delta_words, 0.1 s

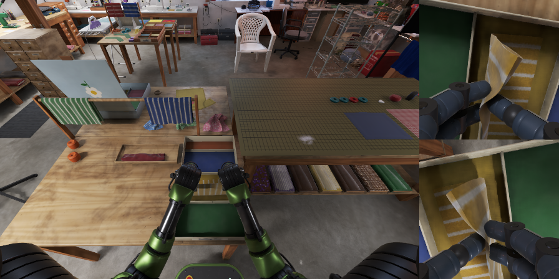R 80 726 365, 0 100 5, -7 5 -100, 0, tips 0 -12 144, 12 4 146, -12 5 146. L -79 725 365, -1 100 6, -7 -6 100, 0, tips 0 7 144, 12 -7 146, -12 -8 145. Base. Head 0 48. Camera 881, 0 74 67, 100 0 0

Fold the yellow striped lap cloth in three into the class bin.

R down 15 near 17 tipnear 1t500503499i500497499m500497499 L left 1 down 16 near 17 tipnear 1t500498499i500502499m500502500 B500500500 E499500
